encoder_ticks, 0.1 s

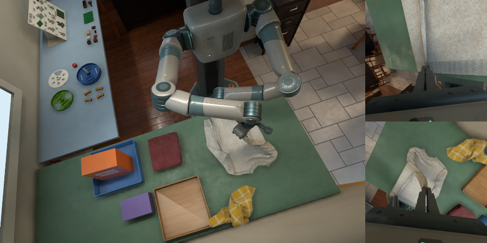R joints 111 20 -103 87 110 -85 37, 639 -69 283, 0 0 -100, 46 -89 0, 5. L joints 84 -1 -112 114 89 -99 118, 371 36 28, -1 50 -87, 2 -87 -50, 3. Torso joints 685. Base. Camera 898 -292 1244, -40 -4 -91, 27 95 -16
3309,2278,874,3043,3295,1077,2466,5,3003,2039,771,3346,3064,922,3396,3,685,0,0,2048

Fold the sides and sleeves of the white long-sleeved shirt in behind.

3305,2289,872,3043,3290,1077,2456,6,3001,2034,772,3340,3064,922,3395,4,685,0,0,2048
